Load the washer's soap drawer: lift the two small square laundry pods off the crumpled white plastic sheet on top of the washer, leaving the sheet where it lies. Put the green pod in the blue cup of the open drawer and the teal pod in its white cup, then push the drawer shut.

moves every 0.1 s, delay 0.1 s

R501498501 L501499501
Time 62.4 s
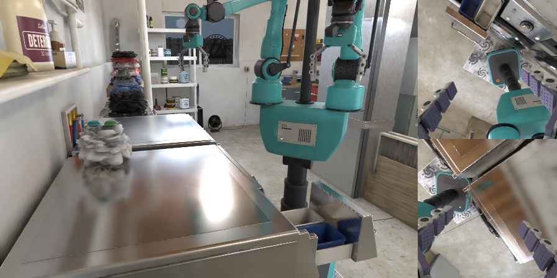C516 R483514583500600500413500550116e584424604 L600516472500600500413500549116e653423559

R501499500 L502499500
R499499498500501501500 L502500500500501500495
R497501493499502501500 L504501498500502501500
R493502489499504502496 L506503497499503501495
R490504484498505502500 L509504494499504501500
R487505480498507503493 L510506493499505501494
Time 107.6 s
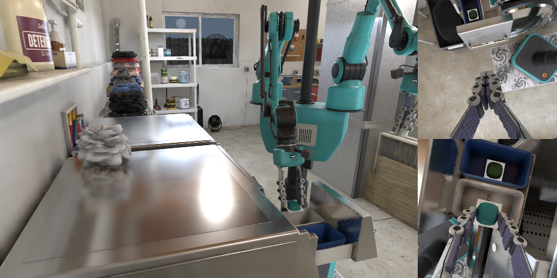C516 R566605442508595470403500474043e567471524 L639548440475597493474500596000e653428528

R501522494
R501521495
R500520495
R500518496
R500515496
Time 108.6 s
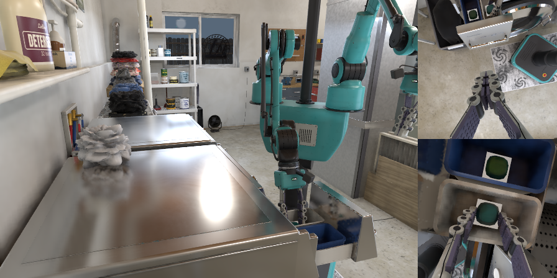C516 R567620437508595470403500474043e567486518 L639548440475597493474500596000e653428528

hold
hold
R500499501500499500515
hold
hold
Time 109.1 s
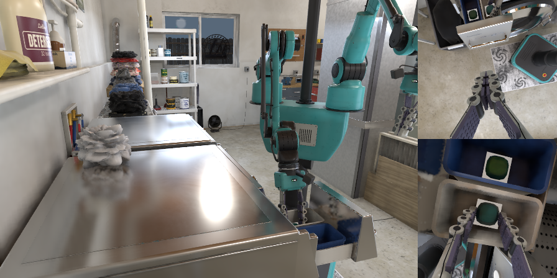C516 R567621437508595470403500474045e567487518 L639548440475597493474500596000e653428528

R500499501500500500500
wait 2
R499497502
R499494503
R498489505
R498481507
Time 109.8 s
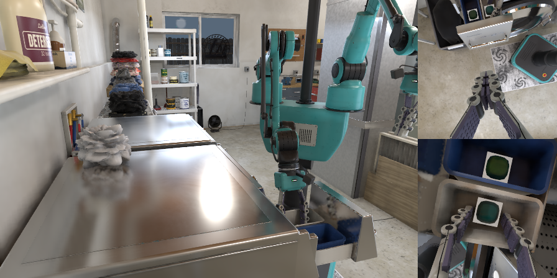C516 R567621437508595470403500474058e567487518 L639548440475597493474500596000e653428528

R498473509
R498465511
R498460513
R497457514
R496455515
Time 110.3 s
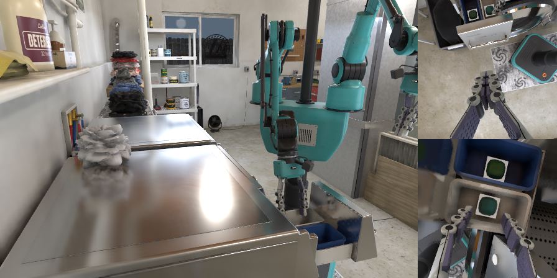C516 R566610440508595470403500474058e567477522 L639548440475597493474500596000e653428528

R495454515
R495456515
R496459514
R497464512
R498472510
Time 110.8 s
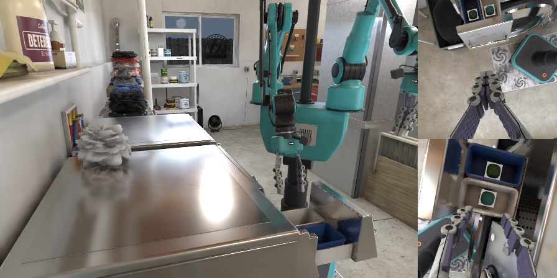C516 R564593446508595470403500474058e567461530 L639548440475597493474500596000e653429528

R499480507
R499488505
hold
R500497502
hold
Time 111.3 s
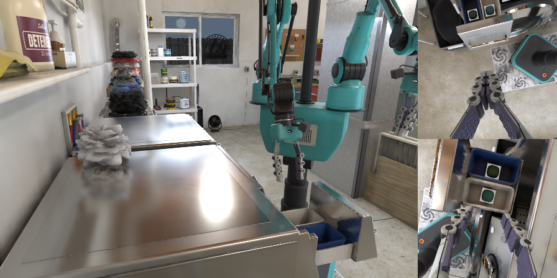C516 R564585448508595470403500474058e567455535 L639548440475597493474500596000e653429528

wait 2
R499496502500501500504 L499499502
R499492503 L498501502
R498487505500502500500 L496505501
R496482507501503500500 L493508501
R494478511501504500503 L490512500
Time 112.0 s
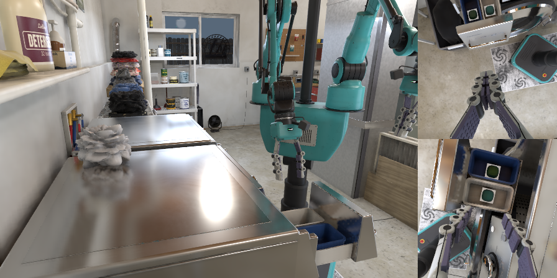C516 R564584449508595470403500475062e567453536 L639549440475597493474500596000e653429528

R492474514501505500508 L488515500
R490470518501506500500 L486519499
R487468521502508500505 L485521499
R482466525502509501500 L483523499
R478466528502509501505 L482525499
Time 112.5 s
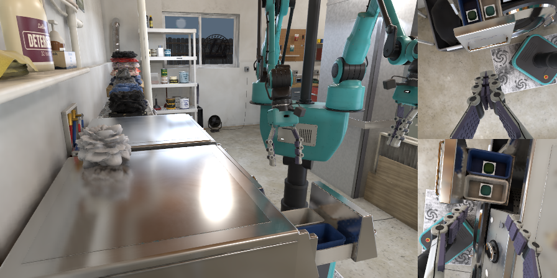C516 R561574454505596471402500482076e567445544 L634556440475597493474500596000e651431522

R474467531502509501500 L480526499
R471468533503510500505 L479527499
R467469536503510500500 L479528499
R465470538503510500506 L478529499
R464472540503510500500 L479530499
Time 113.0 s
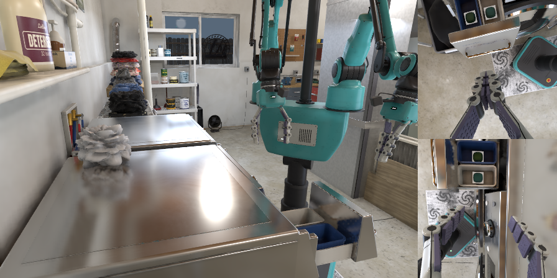C516 R550561466501597474400500495087e566436558 L626568439475597493474500596000e648437512

R464474540503511500505 L479530499
R464477540503511500500 L480531499
R463480539503510500504 L481531498
R464483537503510500500 L482530498
R464485535502509500504 L483529498
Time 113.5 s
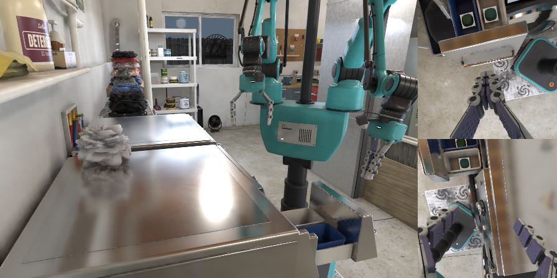C516 R536551482498598478401500510106e564429573 L618581438475597493474500596000e643445501

R466487532502509500500 L484527498
R467489531502508500500 L487526498
R469491528502507500503 L489523498
R472493526502506501506 L491521498
R476495522 L492518499
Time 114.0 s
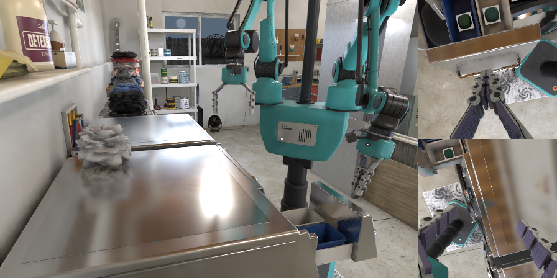C516 R522546494497598481402501522113e564427581 L611593436475597493474500596000e638454492

R480497518501502501500 L494515499
R485498513 L496511500
R490498509 L498507500
R495499505
hold
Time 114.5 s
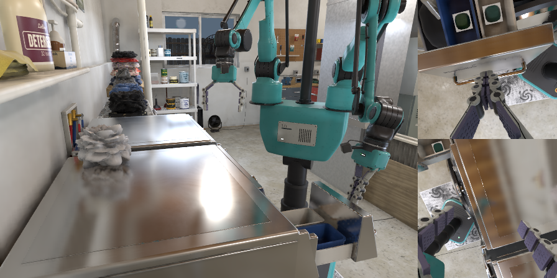C516 R514545501495598483403500525116e563426584 L609599435475597493474500596000e636460488

L500499501
hold
R500498501
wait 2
L499498501
L498498501
L496498501
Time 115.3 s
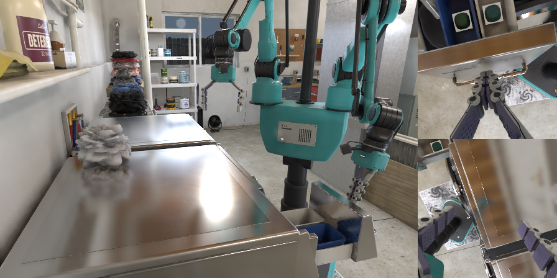C516 R513545501495598483403500525116e563426584 L609600435475597493474500596000e636460488

L495498500
L494498500
L493498500
L493498499
L492498499
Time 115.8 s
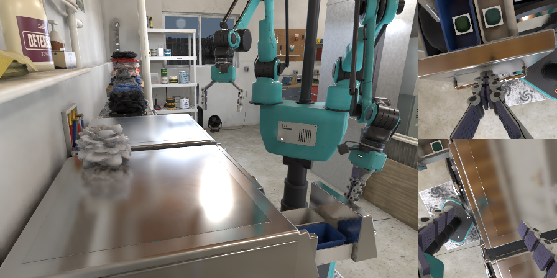C516 R513545501495598483403500525116e563426584 L606600435475597493474500596000e635460488

L490498498
L488498497
L486498497
L485499497
L484499496
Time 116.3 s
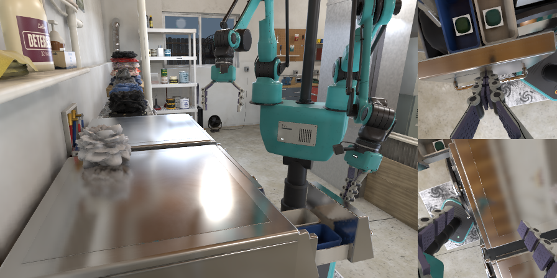C516 R513545501495598483403500525116e563426584 L602600434475597493474500596000e633461489

L483499496
L482499496
L481499496
L481499496
L481499496
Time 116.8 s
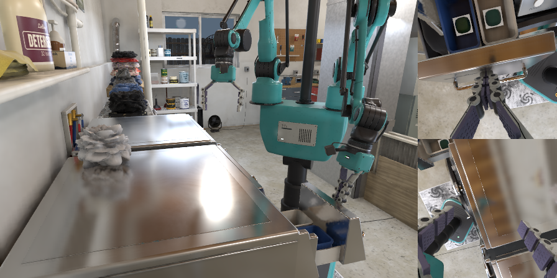C516 R513545501495598483403500525116e563426584 L596600432475597493474500596000e629462489

L482499496
L482498496
L482498496
L481498496
L481498496
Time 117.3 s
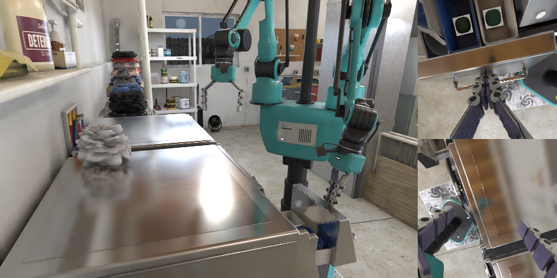C516 R513545501495598483403500525116e563426584 L589600430475597493474500596000e626463489

L482498496
L482498496
L482498496
L482499496
L483499496
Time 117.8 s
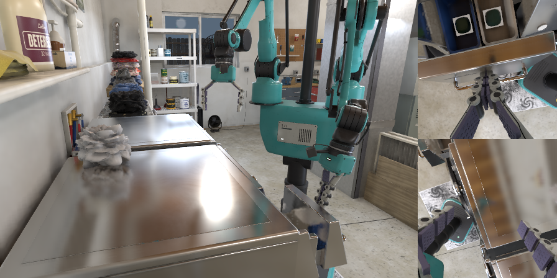C516 R513545501495598483403500525116e563426584 L581600428475597493474500596000e622465489

L483498497
L483498497
L483499496
L484499496
L484499496
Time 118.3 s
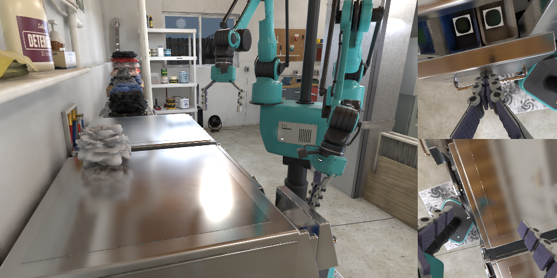C516 R513545501495598483403500525116e563426584 L575600426475597493474500596000e619466490

L485500497
L486499497
L487499498
L488500498
L490500498
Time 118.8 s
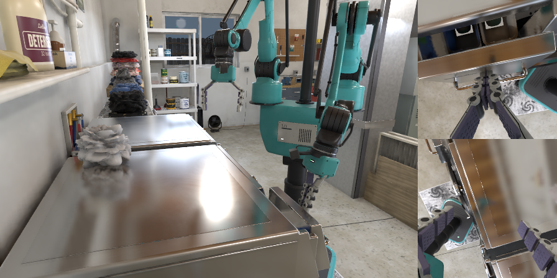C516 R513545501495598483403500525116e563426584 L569600425475597493474500596000e617468490

L491500498
L492499499
L493499499
L495499499
hold
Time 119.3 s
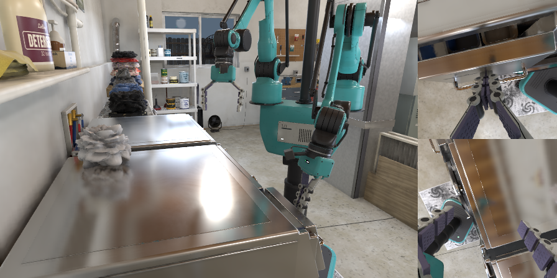C516 R513545501495598483403500525116e563426584 L565600424475597493474500596000e615469490

L498499500
hold
hold
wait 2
L498499500
L496499500
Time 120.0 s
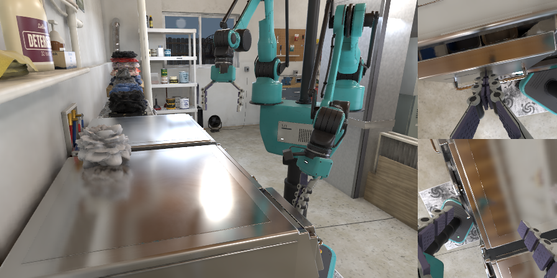C516 R513545501495598483403500525116e563426584 L565600424475597493474500597000e615470490

L494499499
L493499499
L493499499
L493499499
L493499499
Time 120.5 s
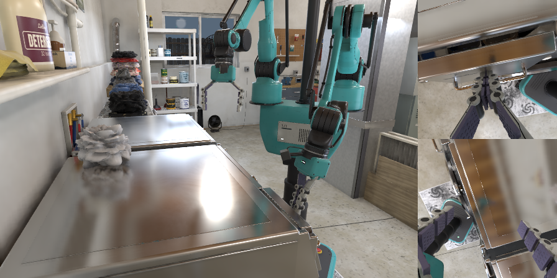C516 R513545501495598483403500525116e563426584 L563600423475597493474500596000e614471490

L493499499
L494499499
L495499500
L496499500
L496499500
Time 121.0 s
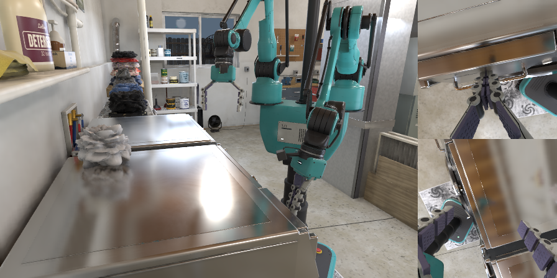C516 R513545501495598483403500525116e563426584 L560600422475597493474500596000e613472490

L496499500
L496499500
L497499500
L497499500
L497499500
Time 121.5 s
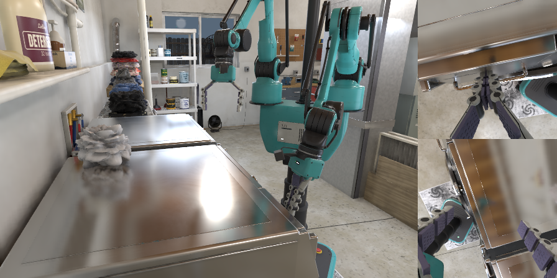C516 R513545501495598483403500525116e563426584 L558600422475597493474500596000e612472490

L497499500
L497499500
L496499500
hold
L495499499
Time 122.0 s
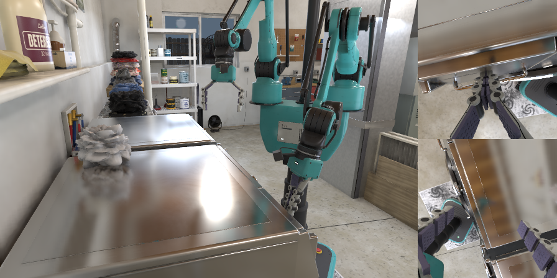C516 R513545501495598483403500525116e563426584 L558600422476597493474500596000e611473490

L494499499
L493499499
L499499501500500501500
hold
hold
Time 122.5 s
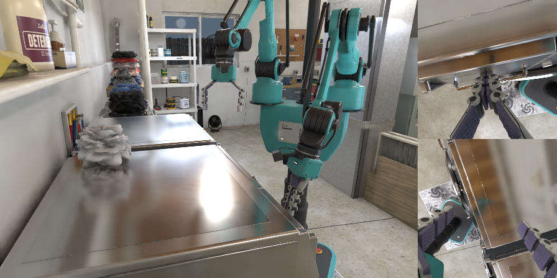C516 R513545501495598483403499525116e563426584 L558600422476597494474500596000e611473490

L499499501
hold
hold
L501498501499500501500
L504497502
L509494503
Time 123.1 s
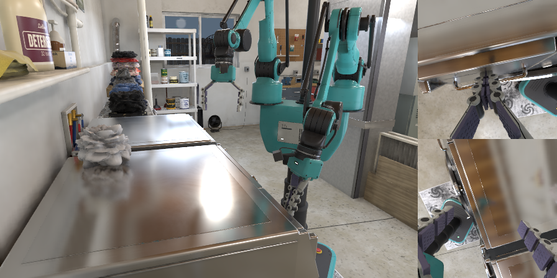C516 R513545501495598483403500525116e563426584 L558600422476597494474500596000e612473490

L515491504
L521487506
L524484507
L526480508
L527477508500500500522
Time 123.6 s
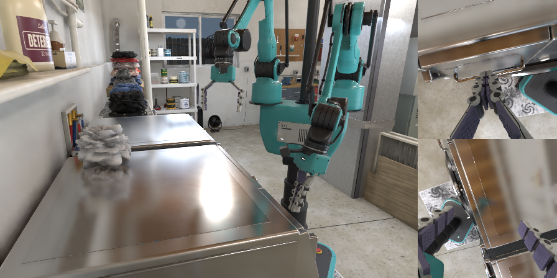C516 R513545501495598483403500525116e563426584 L563596423475597493474500596000e615468491

L528473508
L529471509500500500540
L530468510500500500520
L530467510500500500524
L529467510
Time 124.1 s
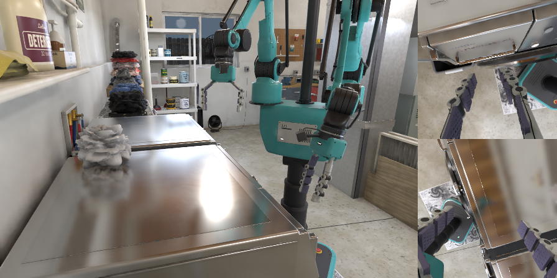C516 R513545501495598483403500525116e563426584 L574586426475596493474500596045e622457495

L528467509500500500521
L527468507
L525468506500500500515
L523470506
L520472507500500500510
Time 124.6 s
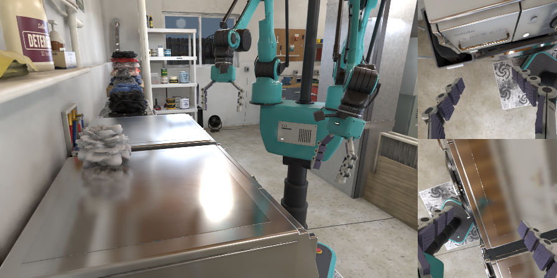C516 R513545501495598483403500525116e563426584 L586573429475596493474500596102e630446503

L517476506
L515479505
L511484503500500500504
L508488502
L504492502
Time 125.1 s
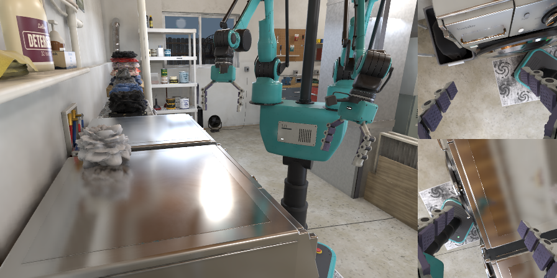C516 R513545501495598483403500525116e563426584 L593564431475596493474500596116e635440509

hold
hold
hold
hold
hold
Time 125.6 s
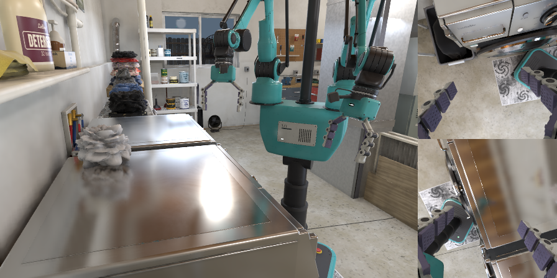C516 R513545501495598483403500525116e563426584 L594563431475596493474500596116e636439510

hold
hold
hold
hold
hold
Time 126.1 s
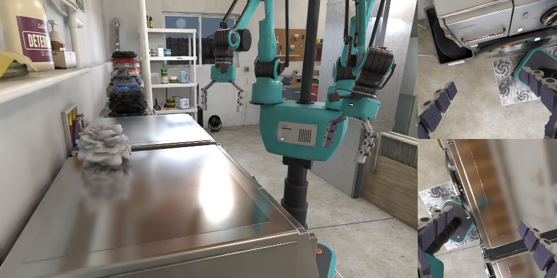C516 R513545501495598483403500525116e563426584 L594563431475596493474500596116e636439510

done
